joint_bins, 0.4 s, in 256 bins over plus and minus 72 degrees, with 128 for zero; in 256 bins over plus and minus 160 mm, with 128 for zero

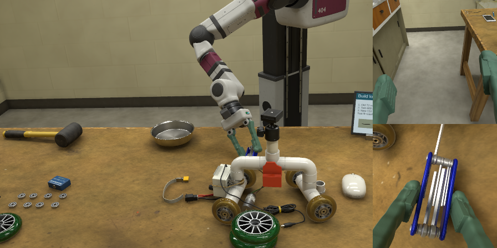R joints -41 54 103 26 -15 89, 275 -538 43, 70 -13 -71, -68 -43 -59, 36. L joints 1 62 51 -33 76 -92, 436 475 228, 70 -68 -22, -64 -74 21, 100. Torso joints 796. Camera 1127 -1280 669, -77 48 -42, 56 82 -9

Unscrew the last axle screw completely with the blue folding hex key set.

127 128 127 130 132 127 1 128 128 128 128 128 128 255 128
